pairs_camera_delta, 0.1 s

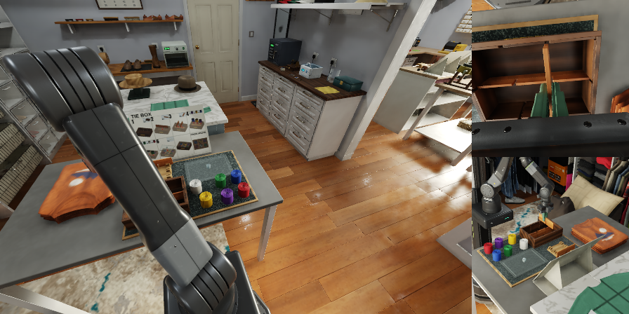R -386 148 739, 0 76 65, -95 21 -24, 5. Base. Camera 728, 0 -76 -64

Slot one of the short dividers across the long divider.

position x=+0 y=+6 z=+3 rotation rx=+0.0 ry=-0.1 rz=+0.0 grip=-5 | base forward=+0 left=+0 turn_left=+0.0
